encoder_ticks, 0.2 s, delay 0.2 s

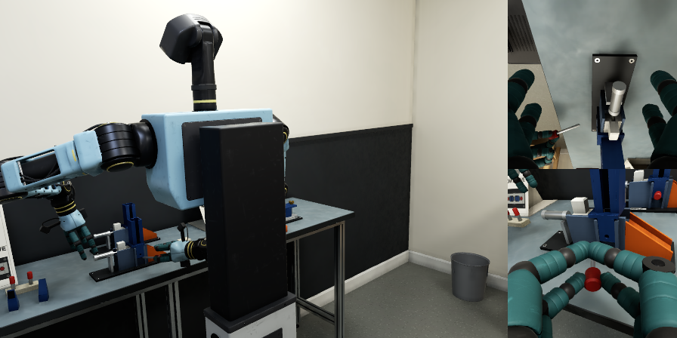R joints 31 29 -106 100 -64 -67 -151, 383 15 83, 89 41 -18, 39 -91 -13, 0, tips 19 -7 126, 19 3 124, -19 14 130, -19 -13 130. L joints 64 57 -82 95 -93 68 35, 478 231 130, 0 -26 -97, 100 0 0, 104, tips 19 60 131, 19 -60 131, -19 -60 131, -19 60 131. Torso joints 820. Base. Camera -825 547 579, 77 -62 -17, -63 -78 -4
2400,2379,845,3189,1325,1281,328,0,19,-7,126,19,3,124,-19,14,130,-19,-13,130,2781,2695,1112,3126,993,2826,2446,104,19,60,131,19,-60,131,-19,-60,131,-19,60,131,820,0,0,2048

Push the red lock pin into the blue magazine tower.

2301,2203,898,3028,1313,1091,261,17,19,-18,130,19,16,129,-19,11,129,-19,-11,129,2781,2695,1112,3125,994,2826,2445,104,19,60,131,19,-60,131,-19,-60,131,-19,60,131,820,0,0,2048
